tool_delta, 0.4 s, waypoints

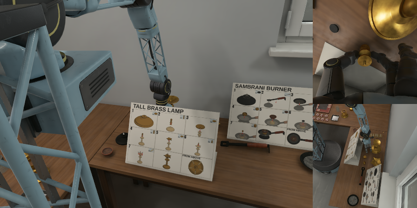R -15 761 1006, 0 100 -1, 98 1 21, 29, tips 0 -28 175, 30 100 174, 0 25 177, -30 105 172. Camera 805, -4 50 86, 100 7 0

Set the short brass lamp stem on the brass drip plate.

R500501467500500500485t500521492i500496501m500470487r500503498
